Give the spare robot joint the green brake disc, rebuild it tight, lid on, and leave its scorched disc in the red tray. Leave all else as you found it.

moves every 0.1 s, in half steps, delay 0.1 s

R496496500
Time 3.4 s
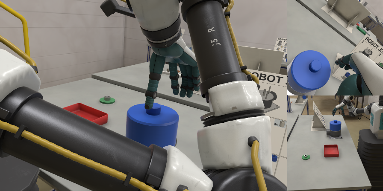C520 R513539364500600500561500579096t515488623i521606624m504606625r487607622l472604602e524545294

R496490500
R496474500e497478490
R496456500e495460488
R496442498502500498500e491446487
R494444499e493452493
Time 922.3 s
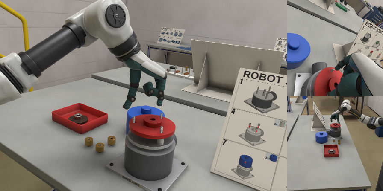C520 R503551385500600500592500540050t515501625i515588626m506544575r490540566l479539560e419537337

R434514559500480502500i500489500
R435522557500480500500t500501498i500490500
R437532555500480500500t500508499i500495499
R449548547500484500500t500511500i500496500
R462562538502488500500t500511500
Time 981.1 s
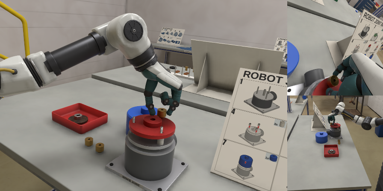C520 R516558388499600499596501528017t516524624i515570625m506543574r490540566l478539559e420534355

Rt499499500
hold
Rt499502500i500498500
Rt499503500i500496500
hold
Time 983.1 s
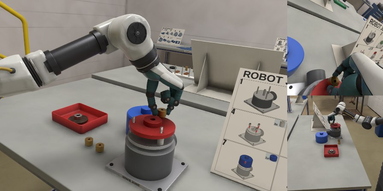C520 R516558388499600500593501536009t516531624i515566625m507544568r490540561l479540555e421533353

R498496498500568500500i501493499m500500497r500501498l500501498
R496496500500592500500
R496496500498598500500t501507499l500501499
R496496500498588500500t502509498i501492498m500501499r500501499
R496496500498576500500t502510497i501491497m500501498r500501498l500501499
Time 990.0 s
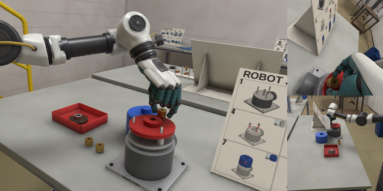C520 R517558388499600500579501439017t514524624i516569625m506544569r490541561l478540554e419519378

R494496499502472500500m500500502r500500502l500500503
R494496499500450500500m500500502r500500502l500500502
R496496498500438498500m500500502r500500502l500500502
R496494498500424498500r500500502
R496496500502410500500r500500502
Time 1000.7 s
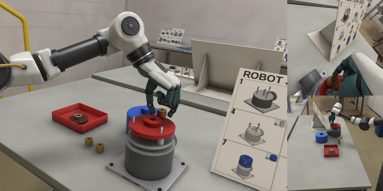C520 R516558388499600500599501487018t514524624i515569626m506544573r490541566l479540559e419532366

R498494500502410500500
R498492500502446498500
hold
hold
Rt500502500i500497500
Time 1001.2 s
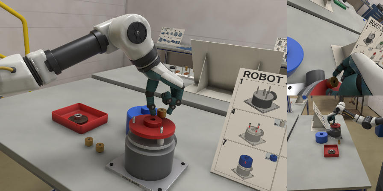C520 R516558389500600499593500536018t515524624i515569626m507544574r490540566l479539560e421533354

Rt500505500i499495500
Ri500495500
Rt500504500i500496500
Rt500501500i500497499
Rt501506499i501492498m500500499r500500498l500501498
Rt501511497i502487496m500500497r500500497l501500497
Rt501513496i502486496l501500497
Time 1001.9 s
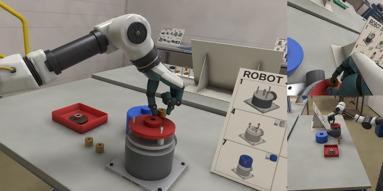C520 R516558388500600500593500536011t515528624i515565625m507544574r490540566l479539560e421533354

Rt501514496i502485496m500500497r500500497l501501497
Rm500500497r500500497l501500497
Rm500500497l500500498
Rm500500497r500500497l500500498
hold
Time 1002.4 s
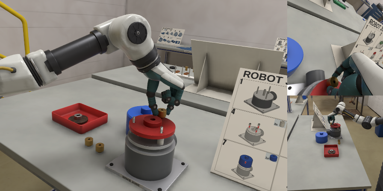C520 R516558388500600500593500536009t515529624i515563626m507544569r490540561l479539555e421533354

R496496498500526500500m500500497r500501497l500501498
R496498498500564502500
R496498500500592500500m500500497r500501498l500501498
R496498498500598500500
R496496498498588500500t502512497i502487496m500501498r500501498l500501499
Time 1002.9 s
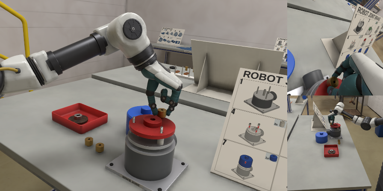C520 R516558388499600501600501501009t514529624i515563625m507544565r490541558l479541552e419534361

R496496498498576500500
R496496498498568500500
R494496499498550500500t503511497i502489496m500500499r500501499
R494496501498526500500i502490497
hold
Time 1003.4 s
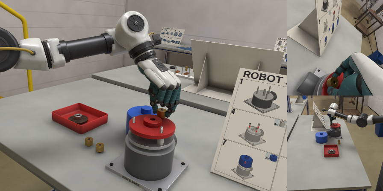C520 R517558388499600501581501441010t514529624i515563625m507545563r490542556l478542551e419521377

R494496499t504513497i502487496
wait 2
Rt504513496
hold
Rt502507498i501493498
Rt500500501i500499500
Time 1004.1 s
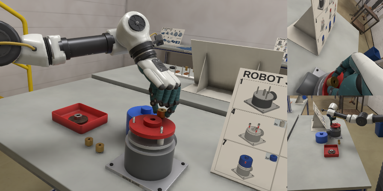C520 R517558388499600500579501439009t514530624i516563625m507545563r490543556l478542551e419519378

Rt500498500i500502500
Rt500496500i500504500
Rt501495500i500505500m500499503r500499502l500499501
Ri500505500m500499506r500497503l500499504
Rm499500507r500498506l500499503
Ri499501500m499500506r500499504l501499505
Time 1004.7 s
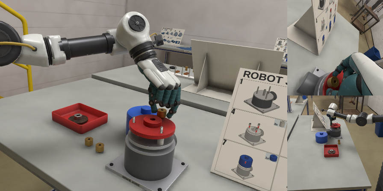C520 R517558388499600500579501439018t515524624i516570626m507544567r490541558l478540553e419519378

Rm500500506r500500503l500500503
R494494499m500500502r500500502l500500503
R494494499502488500500m500500502r500500502l500500502
R494496499502466500500m500500502r500500502
R494496497500446498500m500500502r500500502
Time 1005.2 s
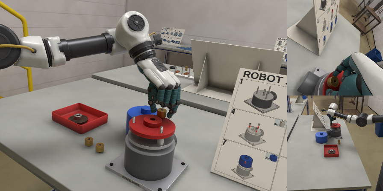C520 R516558388499600501582501443019t515523625i515570626m506544573r490540563l478540558e419521377

R494496499500432498500r500500502l501500501
R496494498500420500500r500500502
R498496500500408500500l500499501
R498496498502402500500
R496496498502414500500
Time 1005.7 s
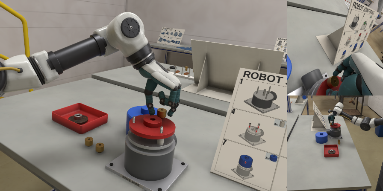C520 R516558388499600499600501506019t515523625i515570626m506543574r490540566l479539559e419534362

R496492498502450500500
R496494500502482500500
hold
hold
Rt499504500i500496500
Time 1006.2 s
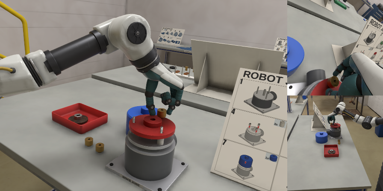C520 R516558388500600500593501536019t515523625i515570626m506543574r490540566l478539560e421533354

Rt499505500i500494500
Rt499505500i500494500
Rt500502499i500497499
R496496500t501505498i501494498m500500499r500500499l501500499
Rt501510497i502489496m500500497r500500497l501500497
Rt501513497i502486496
Rt501512497m500500497r500500497l501500497
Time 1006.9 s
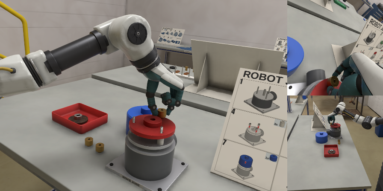C520 R516558388499600500593501536010t515530624i515565625m506544573r490540565l479539559e421533354

Rm500500497r500500497l501500497
Rm500500497r500500497
R496494500500502500500m500500497r500500497l500500498
R496496500500530500500m500500497r500500497l500500498
R496496500500568500500
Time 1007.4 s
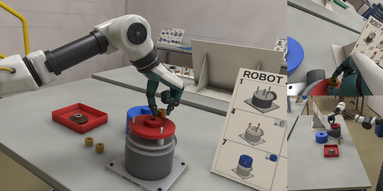C520 R516558388499600500593501536009t515530624i515565625m507544568r491540560l479539554e421533354

R496494500500592500500m500500497r500501498l500501498
R496494500500600500500
R496494498498590498500
R496494498498576498500t504511497m500501498r499501499l500501499
R496494498498568500500
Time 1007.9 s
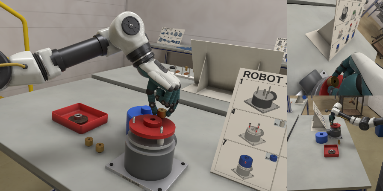C520 R516558388499600501595501468009t513530624i515564625m507544565r491541558l479540552e419531368

R496494498498548500500
Rr500501499l500501499
hold
hold
hold
hold
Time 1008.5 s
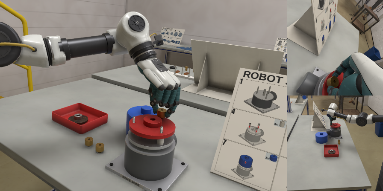C520 R517558388499600500579501439009t514530624i515564625m507545563r490542556l478542551e419520378

R494492499
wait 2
Rt502511497i501490497r500501500
Rt501505499i500495499
Rt500499500i500501500r500499500
Rt500497500i500503500r500499500
R494494499t500496500i500503500
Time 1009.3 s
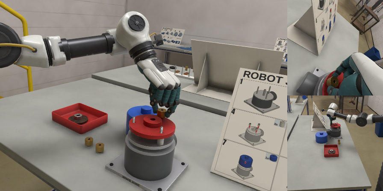C520 R517558388499600500579501439010t514530624i515565625m507545563r490542556l478542550e419520378

hold
Rt500497500m500499502r500500502l500499501
Ri500502500m500499506l500498505
Rm500498507r500499506l500499504
Rt501499500i500502500m500499507r500499504l501498504
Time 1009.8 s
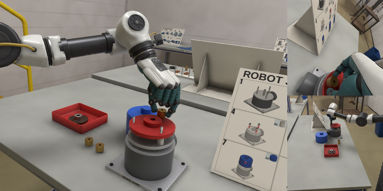C520 R516558388499600500579500439016t514525624i515568625m507544565r490541558l478541552e419520378

Rm500500502l501499504
R494496499502484500500m500500502r500500502l501499504
R494496499502460500500m500500502l500501503
R496498496500442500500r500500502l500500502
R496496496500426500500m499500502r500500502l500500501
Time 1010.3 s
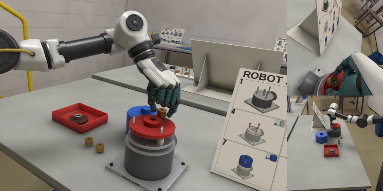C520 R516558388499600501586501448017t515524624i515570625m507543572r490540563l479539558e419525374

R496494498500414500500m499501502
R496494498500404498500r500500502
R496494500502402500500m500501501
R496496498502424500500
R498494498502460500500
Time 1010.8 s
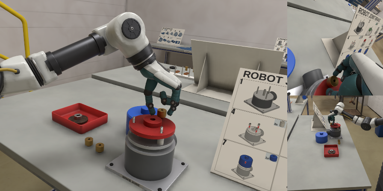C520 R516558388499600499598501519018t515524624i515570625m506543574r490540565l479539559e420534357

hold
Rt499499501
R496496500
hold
hold
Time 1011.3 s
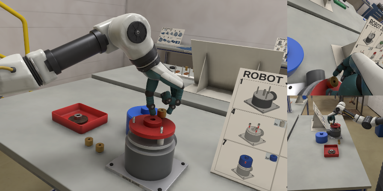C520 R516558388500600500593501536019t515523625i515570625m506543574r490540566l479539559e421533354

R496498498
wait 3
Rt500506499i500496500
hold
Rt500506500i500496500
Ri500496500
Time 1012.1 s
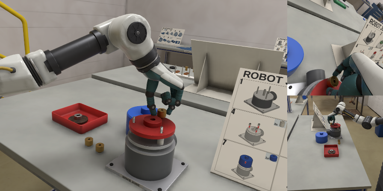C520 R516558388499600500593501536013t515528624i515568625m506543574r490540566l479539559e421533354

Rt499500500i500498500
Rt500506498i501493498m500500498r500500499l500500499
Rt501511496i502488496m500500497r500500497l501500497
Rt501512496i502487496m500500497
Rt501513496i501487496m500500497r500500497
Rm500500497r500500497l501500497
Rt501510497i501489497m500500497
Rm500500497r500500497
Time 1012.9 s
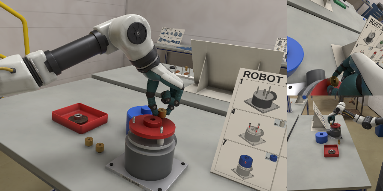C520 R516558388499600500593501536009t515530624i515565625m506544569r491540561l480539555e421533354

R496496498500508500500m500500497r499500497l500500498
R496496498500540500500m500500497
R496496500500576500500
R496496502500596500500m500500497r500501498l500501499
R496496502500598500500t502512497i502488497m500501498
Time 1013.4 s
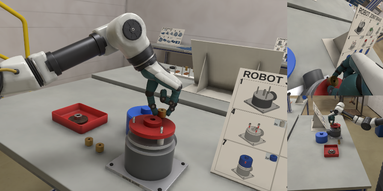C520 R516558388499600501600501503009t515531623i515565625m506544565r490540558l479539553e420534358

R496496500498584498500m500501498l500501499
R496496498498574498500m500501499r500501499l500501499
R496496498498564500500
R496496498500540500500
Rr500502499l500501500
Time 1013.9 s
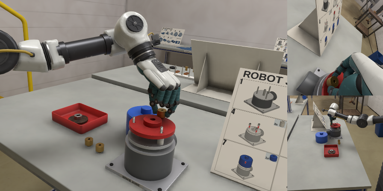C520 R516558388499600501581501441009t514530624i516564625m506545563r490541556l478541551e419524375

hold
R496496498498500500500
Rt504513497
hold
hold
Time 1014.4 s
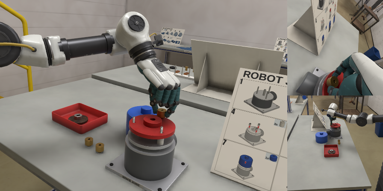C520 R516558388500600500579500439009t514530624i516564625m506545563r490543556l478542551e419520378

Rt502507498i500495498
Rt500500499i500499500
Rt500498500i500502500
Rt500496500i500504500
hold
